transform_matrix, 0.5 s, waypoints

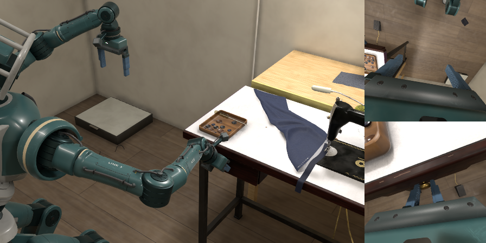R 575 -466 30, 65 -9 -76, -14 -99 0, 26. L 479 -39 344, 0 0 -100, 0 100 0, 110. Camera -511 -1137 1045, 66 52 -54, 61 -79 -1
right matrix: 0.749 -0.137 0.648 0.575 -0.103 -0.991 -0.091 -0.466 0.655 0.001 -0.756 0.030; gripper: 0.026
left matrix: -1.000 -0.001 0.000 0.479 -0.001 1.000 0.000 -0.039 0.000 0.000 -1.000 0.344; gripper: 0.110

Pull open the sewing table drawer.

right matrix: 0.748 -0.140 0.648 0.553 -0.105 -0.990 -0.093 -0.467 0.655 0.001 -0.756 0.031; gripper: 0.000
left matrix: -1.000 -0.001 0.000 0.479 -0.001 1.000 0.000 -0.040 0.000 0.000 -1.000 0.344
